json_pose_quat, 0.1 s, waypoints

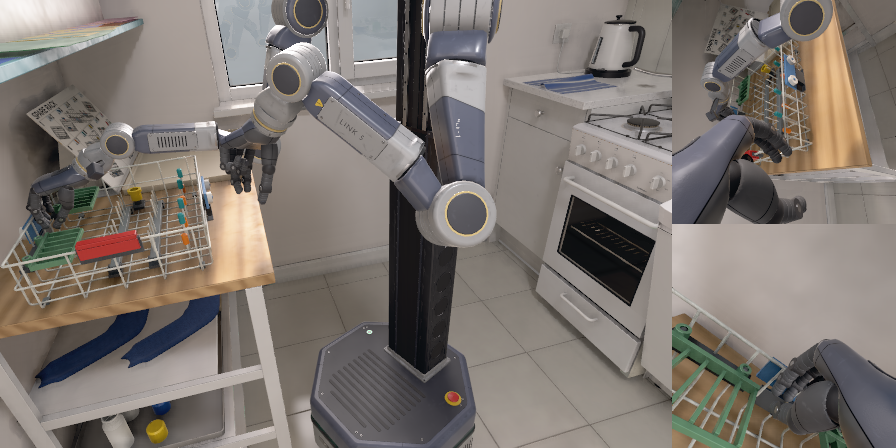R 663 -390 917, 34 -12 -93, 88 -32 36, 5, tips 15 38 125, 22 56 125, 3 59 127, -13 61 123, -28 58 110. L 363 8 1025, 26 1 -97, -6 100 0, 47, tips 15 -16 125, 24 -77 125, 6 -77 125, -10 -40 66, -21 -39 60. Base. Camera 648 627 1328, -52 -69 -50, -78 62 -6
{"right": {"position": [0.663, -0.390, 0.917], "rotation": [0.150, 0.805, 0.564, 0.106], "gripper": 0.005, "thumb": [0.015, 0.038, 0.125], "index": [0.022, 0.056, 0.125], "middle": [0.003, 0.059, 0.127], "ring": [-0.013, 0.061, 0.123], "little": [-0.028, 0.058, 0.110]}, "left": {"position": [0.363, 0.008, 1.025], "rotation": [0.132, -0.027, 0.991, 0.003], "gripper": 0.047, "thumb": [0.015, -0.016, 0.125], "index": [0.024, -0.077, 0.125], "middle": [0.006, -0.077, 0.125], "ring": [-0.010, -0.040, 0.066], "little": [-0.021, -0.039, 0.060]}, "base": [0.000, 0.000, 0.000]}

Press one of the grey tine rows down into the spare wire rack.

{"right": {"position": [0.668, -0.392, 0.918], "rotation": [0.149, 0.804, 0.565, 0.106], "gripper": 0.010, "thumb": [0.014, 0.038, 0.124], "index": [0.021, 0.057, 0.126], "middle": [0.002, 0.068, 0.129], "ring": [-0.014, 0.064, 0.123]}, "left": {"position": [0.364, 0.008, 1.025], "rotation": [0.131, -0.027, 0.991, 0.003], "thumb": [0.016, -0.016, 0.124], "index": [0.024, -0.078, 0.125], "middle": [0.006, -0.078, 0.125]}}
